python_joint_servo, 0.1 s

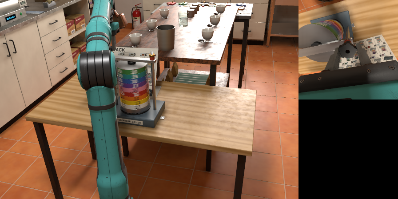R joints -47 1 82 0 96 22, 476 438 372, 0 0 -100, -41 91 0, 41. Base. Camera -422 -680 876, 62 61 -49, 67 -74 -6
arm.servo_j([-0.812, 0.025, 1.437, 0.003, 1.677, 0.393])
arm.gripper.move(0.041)
base.move(0.000, 0.000, 0.000)

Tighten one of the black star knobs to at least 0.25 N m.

arm.servo_j([-0.811, 0.027, 1.433, 0.002, 1.678, 1.046])
arm.gripper.move(0.031)
